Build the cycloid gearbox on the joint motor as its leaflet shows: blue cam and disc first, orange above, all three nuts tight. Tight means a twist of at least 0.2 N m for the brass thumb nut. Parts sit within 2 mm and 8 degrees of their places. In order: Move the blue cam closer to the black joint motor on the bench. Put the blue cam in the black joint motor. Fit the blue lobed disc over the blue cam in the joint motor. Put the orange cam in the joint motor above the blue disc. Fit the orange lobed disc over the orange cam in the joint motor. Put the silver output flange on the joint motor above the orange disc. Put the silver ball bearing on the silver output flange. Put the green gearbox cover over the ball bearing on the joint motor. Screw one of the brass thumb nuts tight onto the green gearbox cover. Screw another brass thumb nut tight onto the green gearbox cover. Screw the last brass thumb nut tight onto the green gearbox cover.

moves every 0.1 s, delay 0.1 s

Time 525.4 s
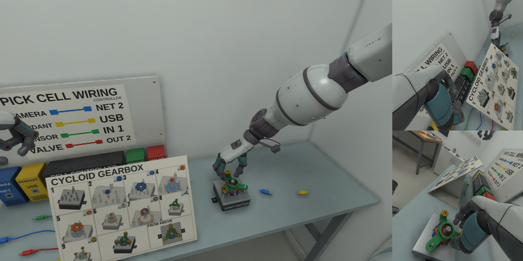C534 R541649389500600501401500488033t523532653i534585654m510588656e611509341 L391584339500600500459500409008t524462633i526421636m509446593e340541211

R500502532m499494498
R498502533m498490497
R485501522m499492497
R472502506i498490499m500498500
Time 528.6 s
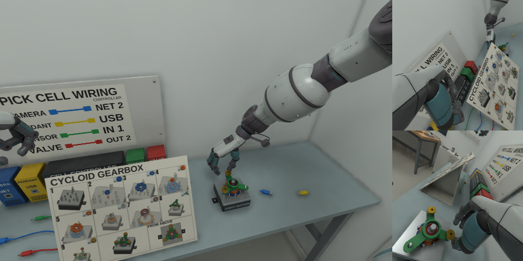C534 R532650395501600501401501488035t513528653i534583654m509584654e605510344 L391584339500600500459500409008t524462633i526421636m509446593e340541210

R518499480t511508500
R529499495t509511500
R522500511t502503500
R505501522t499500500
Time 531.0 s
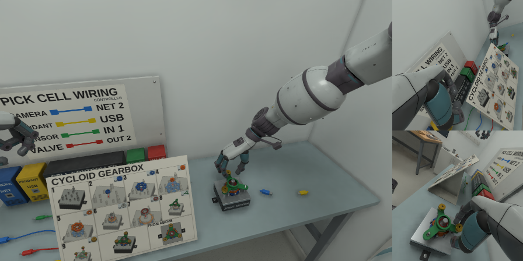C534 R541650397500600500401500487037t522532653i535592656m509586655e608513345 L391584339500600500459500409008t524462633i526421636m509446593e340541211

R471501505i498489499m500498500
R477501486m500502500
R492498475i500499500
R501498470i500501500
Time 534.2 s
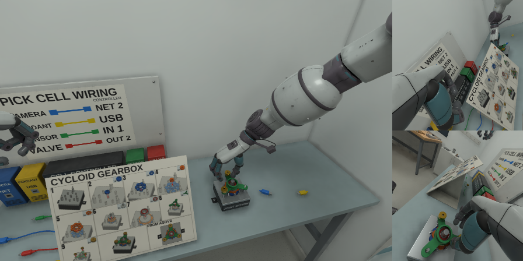C534 R537649388500600501401500488032t522532653i534584655m509584654e611509341 L391584339500600500459500409008t524462633i526421636m509446593e340541211

R506504524t499500500
R499506533m499494499
R498506533m499490499
R484504521m500492499
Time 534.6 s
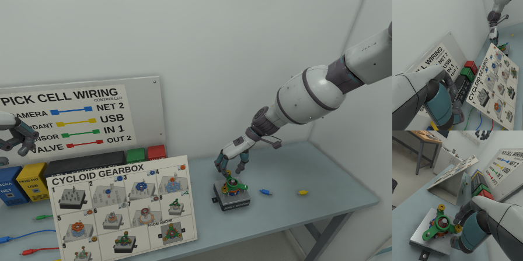C534 R540650397500600500401500487036t522532653i535591656m509586655e607513345 L391585339500600500459500409008t524462633i526421636m509446593e340541211

R471502503i498490498m500499500
R476501484i499495499
R493500473i500499500
R503499470m500501500
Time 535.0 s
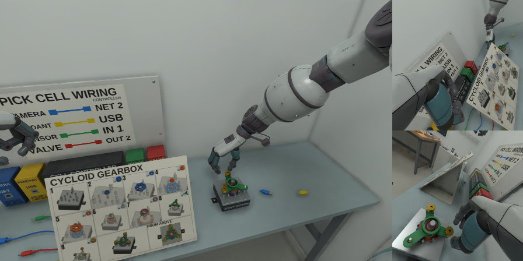C534 R532651396501600500401501488032t518531653i533583654m509583654e603511345 L391585339500600500459500409008t524462633i526421636m509446593e340541210

R505498472t506503500i500501500
R518498483t508509500
R531499499t505507500
R524501514t501501500
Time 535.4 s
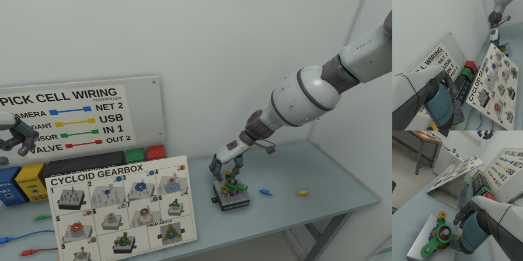C534 R538650389500600501401500488032t522532653i533584654m509584655e610510342 L391584339500600500459500409008t524462633i526421636m509446593e340541211

R505503523t499499500
R497504527m499493498
R495503522m499490497
R494501506m499493498
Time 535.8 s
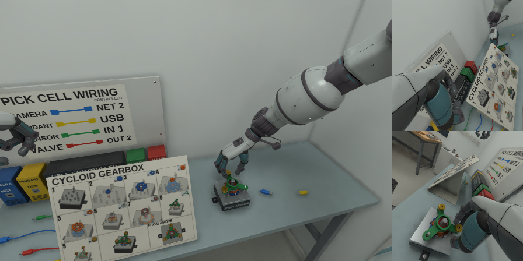C534 R540651396500600499401500487035t522532653i535588655m509586655e607512345 L391585339500600500459500409008t524462633i526421636m509446593e340541211

R491501492501498500500i499494499m500499500
R493501489500485500500i499494499m500501501e493504505
R496500495500470500500
R499500500500462500500i500500501m500501500
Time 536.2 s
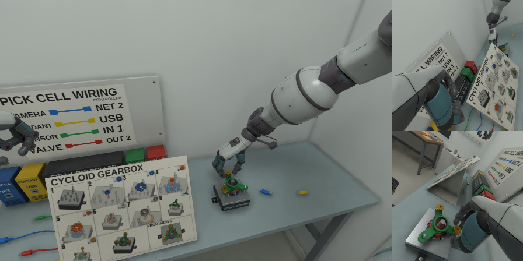C534 R537651394500600500403500474031t522532653i534583654m509583654e604514347 L391584339500600500459500409008t524462633i526421636m509446593e340541211

R499500502500463500500
R500501502499476499500i500501500
R500500501499490499500
hold
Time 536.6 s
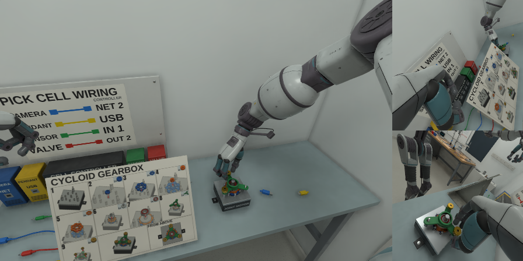C534 R537651394500600500422500437032t522532653i534584655m509584654e597516350 L391585339500600500459500409008t524462633i526421636m509446593e340541210

R501499499
hold
hold
R499501501
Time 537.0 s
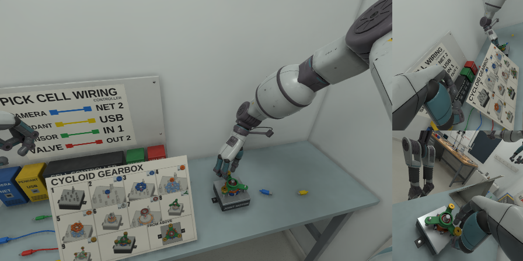C534 R537651394500600500422500437032t522532653i533584654m509584654e596516351 L391584339500600500459500409008t524462633i526421636m509446593e340541211

R500501501
hold
hold
hold
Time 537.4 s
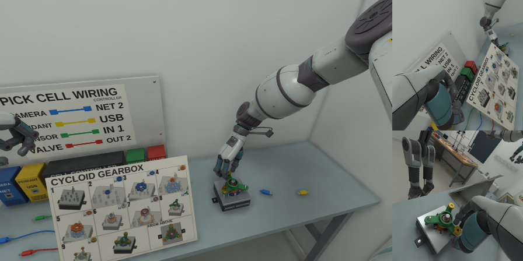C534 R537651394500600500422500437032t522532653i533584654m509584654e596516351 L391584339500600500459500409008t524462633i526421636m509446593e340541210

hold
Rt500504500i500497500m500497500
Rt500505500i500496500m500496500
Rt500505500i500496500m500496500
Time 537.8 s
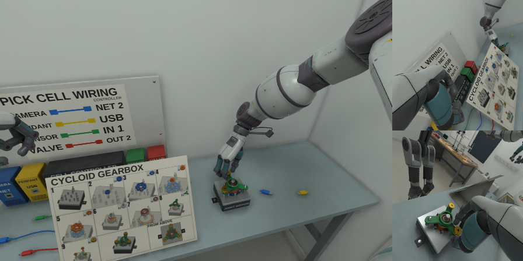C534 R537651394500600500422500437027t522535653i533581654m509582654e596516351 L391584339500600500459500409008t524462633i526421636m509446593e340541210

Rt500505500i500496500m500496500
Rt499504500i500501500m500496500
Rt499504500i500501500m500496500
Rt500499500m500495500
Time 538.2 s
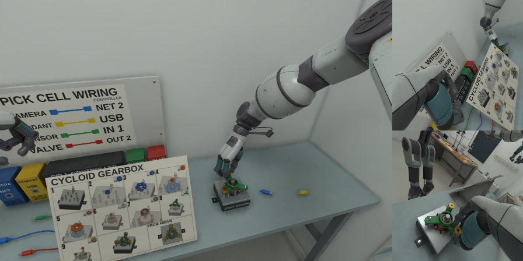C534 R537651394500600500422500437020t521539654i533581655m509577655e596516351 L391584339500600500459500409008t524462633i526421636m509446593e340541210

Rt501509497i500495499m500496498
Rt502520493i499489497m500492496
Rt503529489i498485496m499488494
R499500500500503500500t503529489i498488496m499487494
R499500500500509500500t502522493i499492498m499490496
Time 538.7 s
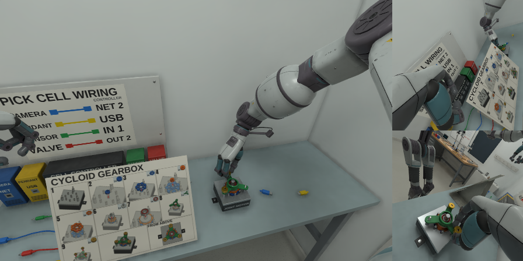C534 R537651394500600500422500437014t522542652i533576654m509577654e596516350 L391584339500600500459500409008t524462633i526421636m509446593e340541210

R499499500500515500500
R499499500500519500500t503525491i498490497m499488495
R499500499500521500500t504528489i498488496m499487494
R499500499501522500500t505529489m500487494
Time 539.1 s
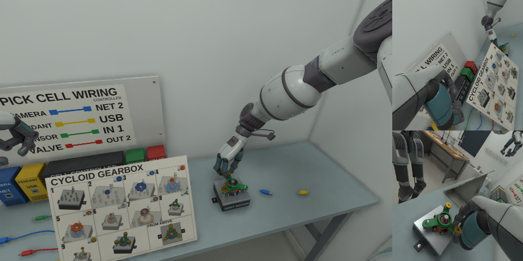C534 R537651394500600499411500455014t520542652i534576654m508576654e601514348 L391584339500600500459500409008t524462633i526421636m509446593e340541210

R499499499501523500500
R499499499500523500500
R499499499500522501500
R499499500501522501500t507529489
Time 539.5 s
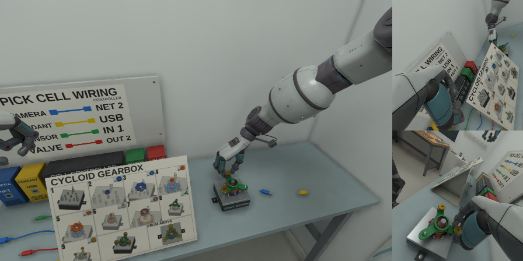C534 R537651394501600499401501485013t519542652i534575654m509575653e607512344 L391584339500600500459500409008t524462633i526421636m509446593e340541210

R498498500501522500500
R498498500501523500500t509529489i497489496
R498498501500520500500
R499499501500514500500
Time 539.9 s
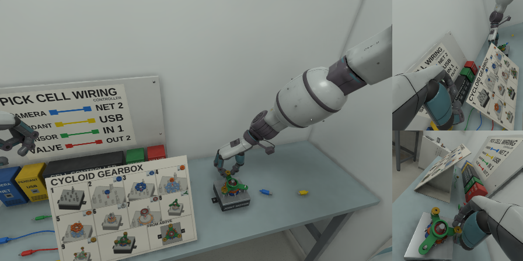C534 R537651394500600500401501516013t518542652i534574654m509576654e611509341 L391584339500600500459500409008t524462633i526421636m509446593e340541210

R499499501501509500500
R499498502501508500500t510530488m499486494
R499498502501508500500
R499499502500508500500
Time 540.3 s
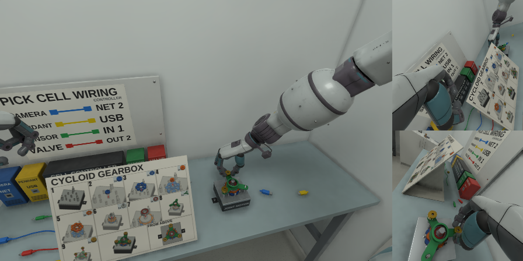C534 R537651394501600500404501529013t520542652i534574653m509577654e613509340 L391584339500600500459500409008t524462633i526421636m509446593e340541210

R499499503500508500500
R499499503501508500500
R500500500500499500500t509529488m499485493
hold
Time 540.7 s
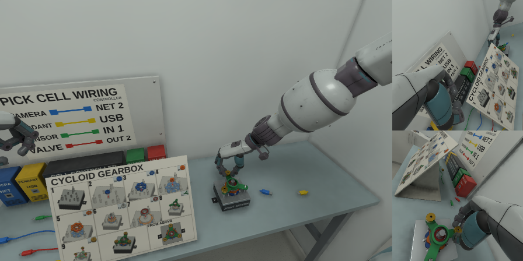C534 R537651393501600500407501538013t520542652i534574653m509577654e613509339 L391584339500600500459500409008t524462633i526421636m509446593e340541211

hold
R499500501
hold
R500500501500500500500t506520493i498492497m500489495
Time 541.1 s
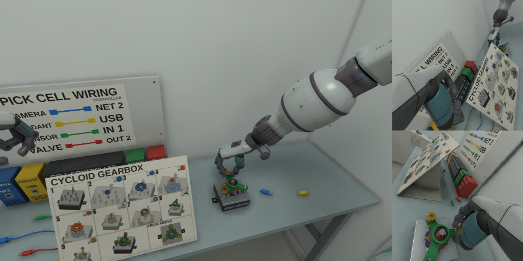C534 R537651393500600499406501534013t521543652i534574653m509577654e613509340 L391584339500600500459500409008t524462633i526421636m509446593e340541210

R500500501500499500500t502506498i499498499m500497499
R500500501500498500500t500499500i500501500m500501500
R500500501500498500500
R500499500i500501500
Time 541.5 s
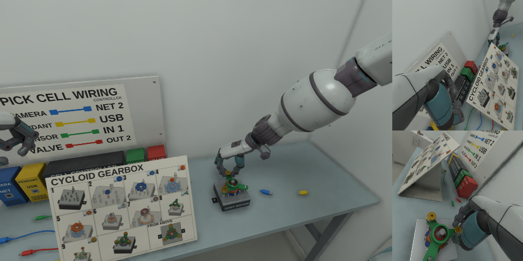C534 R537651393500600499405500531016t521540652i534575654m509579654e613509340 L391584339500600500459500409008t524462633i526421636m509446593e340541210

R500498500500499500500t500500499i500501500m500501500
R500495500t500498500i500503500m500503500 L500499500
R500490500t500493500i500506500m500506500
R500486499t500492501i499508501
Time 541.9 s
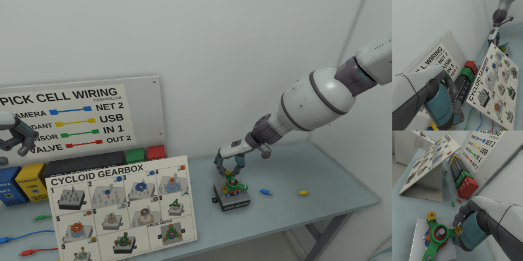C534 R537650393500600499405500530020t521539652i534578654m509581654e613507339 L391584339500600500459500409008t524462633i526421636m509446593e340541210

R499484499t500495501i499505501m500502501
R499485500i500501500m500499500
R499488501i500499500
R500493500t501500500
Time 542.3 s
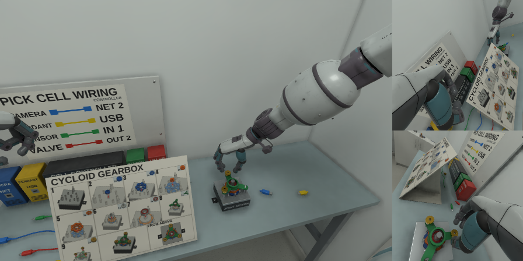C534 R537644393500600499405500530031t521533653i534584654m509584655e612502337 L391584339500600500459500409008t524462633i526421636m509446593e340541210

hold
hold
hold
hold
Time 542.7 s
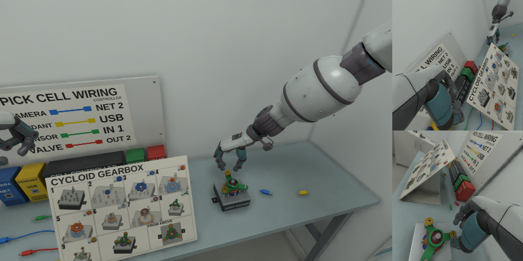C534 R537642393500600499405500530030t521533653i534583654m509583654e612501337 L391584339500600500459500409008t524462633i526421636m509446593e340541210

L500500500
R500499500
hold
R500499500
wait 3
Lt501504506i499493508m500500507
Lt500519517i500477518m499496527
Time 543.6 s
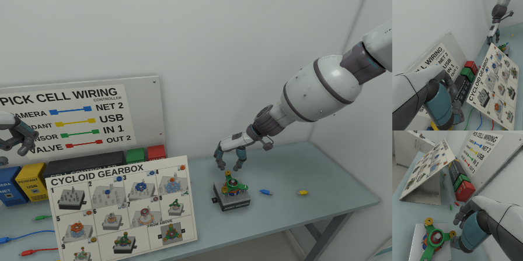C534 R537642393500600499405500530030t521533653i534583654m509583654e612501337 L391584339500600500459500409009t524463634i526420638m509446594e340541210

Lt502538520i504460518m498469552
Lt500540513i505462509m500438553
Lt499532503i507474500m501430533
Lt496517498i505489498m503459511
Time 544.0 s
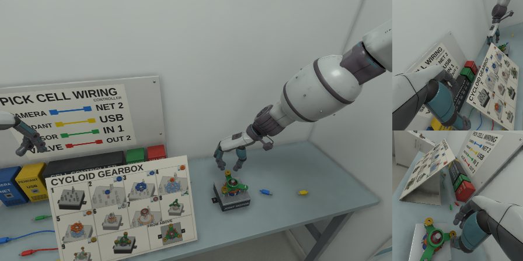C534 R537642393500600499405500530030t521533653i534583654m509583654e612501337 L391584339500600500459500409102t524506654i530376655m508392655e340541210

Li504495499m502478500
Lt498503499m501492499
hold
hold
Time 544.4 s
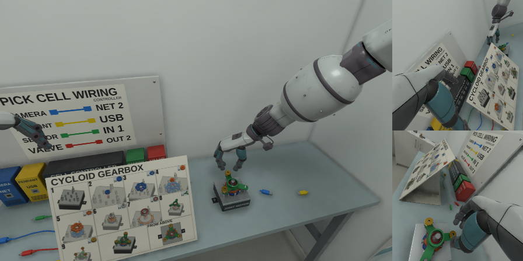C534 R537642393500600499405500530030t521533653i534583654m509583654e612501337 L391584339500600500459500409119t521514652i534370654m509370655e340541210

hold
R501490500t500498500i500502500m500502500 L498508509500504500500t500494502i500504501m500501500
R505480500t500495500i500505500m500505500 L496518518500508500500t500490502i500507501m500505500
R516475506t500491500i500508500m500508500 L493531529500513499500t500487502i500509501m500508500
R529477511500501499500t500489500i500510500m500510500 L491541534500516499500t500488500i500510500m500510500
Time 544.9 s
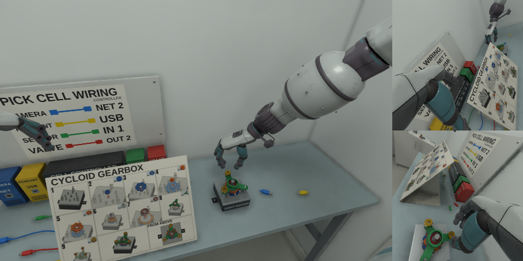C534 R538637393500600499405500530037t521530653i534587654m509587654e612496334 L390589344500600500452500412111t521507654i534376655m509373655e341544217

R541478518t500490500i500510500m500510500 L493549536500519499500t500491500i500510500m500511500e507522540
R548479522500501500500t500493500 L496552535501519500500t500492500i500510500m500511500e510524541
R552482523 L501553531501519500500t500492500i500510500m500511500e512527541
R553483522 L505554527501519500500t500490500i500510500m500511500e514529540
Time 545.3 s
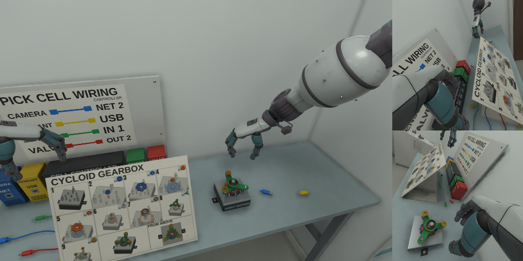C534 R555628400500600500405500531058t521519653i534597655m509598654e619492327 L388609358502600500431501428086t521494654i534389655m509386655e345554234

R554485522 L509556524500518500500t500492500i500510500m500511500e516529540
R554484524500501499500 L510555523500518501500t500492500i500510500m500511500e519529539
R553484523 L512552522501517501500t500492500i500511500m500511500e521528538
R551486520500501499500 L512552520501516501500t500492500i500511500m500511500e523528536
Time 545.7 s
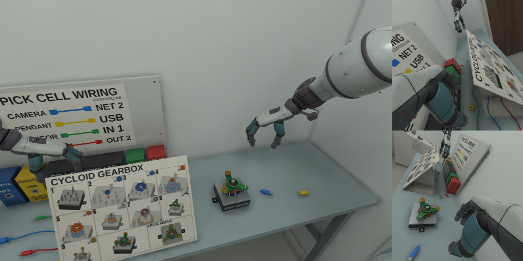C534 R577621410500600500405500532060t521518653i534598654m509598654e624493323 L391631368502600499414501449063t521484654i534402655m509400655e352566250

R545489516 L512547516500513501500t500492500i500506500m500511500e521525531
R537490514500501500500 L512538514500510501500t500491500i500506500m500505500e519519526
R527493510 L509527510501507501500t500501500i500502500
R518495507 L507520507501505501500t501493499i499507499m500505499
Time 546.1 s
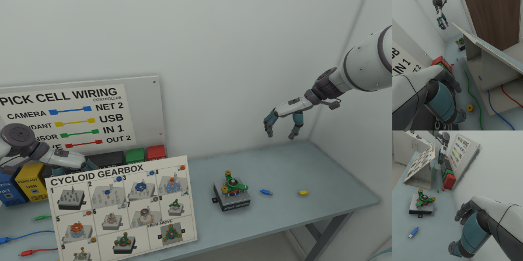C534 R594616416500600500406500533060t521518653i534598654m509598654e627496322 L396649374501600499407501464043t521474654i534411655m509411655e360575261

R508497503 L504513505t500498500i500502500m500502500
R502499501 L503509504500501501500t500496499i500503499m500502499
L502504502t501488498i500505499m500505499
L501502500t500498500i500499500m500501500
